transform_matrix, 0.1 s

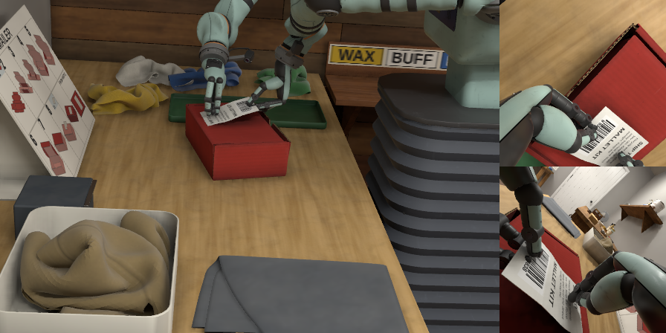R 521 -53 95, 3 31 -95, 10 95 31, 0, tips 10 42 102, 17 35 103, 2 42 105. L 441 -68 108, 87 22 -45, 44 11 89, 0, tips 14 -34 103, 20 -42 105, 3 -41 105. Base. Camera 569 1490 645, -8 -91 -40, -100 5 7
right matrix: -0.995 0.100 0.026 0.521 0.104 0.946 0.306 -0.053 0.006 0.307 -0.952 0.095; gripper: 0.000; thumb: 0.010 0.042 0.102; index: 0.017 0.035 0.103; middle: 0.002 0.042 0.105
left matrix: -0.246 0.437 0.865 0.441 0.969 0.106 0.222 -0.068 0.006 0.893 -0.450 0.108; gripper: 0.000; thumb: 0.014 -0.034 0.103; index: 0.020 -0.042 0.105; middle: 0.003 -0.041 0.105
base: 0.000 0.000 0.000

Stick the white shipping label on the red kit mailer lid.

right matrix: -0.995 0.101 0.027 0.521 0.104 0.947 0.305 -0.052 0.005 0.306 -0.952 0.090; thumb: 0.014 0.054 0.096; index: 0.016 0.029 0.099; middle: 0.004 0.035 0.101
left matrix: -0.246 0.437 0.865 0.442 0.969 0.105 0.222 -0.068 0.006 0.893 -0.450 0.108; thumb: 0.014 -0.049 0.097; index: 0.017 -0.032 0.102; middle: 0.004 -0.036 0.103
